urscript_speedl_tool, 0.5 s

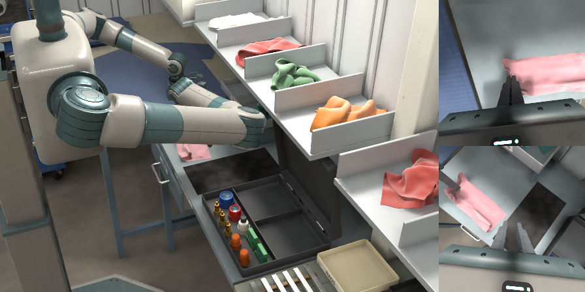R -69 1080 1551, 24 93 29, 77 0 -63, 24. L -175 1177 1808, 2 100 -3, 35 -4 -93, 2. Base. Camera 1191, -1 58 82, 100 2 0

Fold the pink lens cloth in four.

speedl(in_tool([0.000, 0.000, 0.000, 0.00, 0.00, 0.00]), a=5) # right
rq_move(206) # right
speedl(in_tool([-0.001, 0.018, -0.051, 0.03, 0.01, 0.00]), a=5) # left
rq_move(255) # left
set_base([0.000, 0.000, 0.000])
